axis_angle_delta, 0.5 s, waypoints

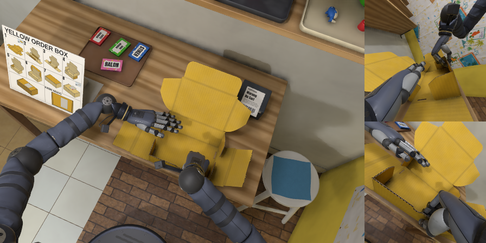R 479 -81 842, -13 0 -99, 99 4 -13, 0, tips 15 31 123, 20 42 123, 4 43 123, -12 44 119, -27 48 109. L 551 73 830, -16 -58 -80, -33 79 -51, 29, tips 56 -104 74, 27 -144 97, 4 -153 102, -18 -145 97, -40 -124 84. Base. Camera 223 -83 1812, 40 9 -91, 38 -92 8

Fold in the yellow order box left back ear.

right position: -0.1 0.0 -0.8; rotation: 0.05 0.98 0.19 0.6; thumb: 0.3 3.3 -1.5; index: -0.2 -1.7 -1.0; middle: 0.2 -0.6 -0.4; ring: 0.0 0.0 0.0; little: 0.0 0.0 0.0
left position: -2.0 -0.7 -1.3; rotation: 0.15 -0.99 0.02 7.5; gripper: 2.9; thumb: 0.0 0.0 0.0; index: 0.0 0.0 0.0; middle: 0.0 0.0 0.0; ring: 0.0 0.1 0.0; little: -0.1 0.1 0.1
base: 0.0 0.0 0.0
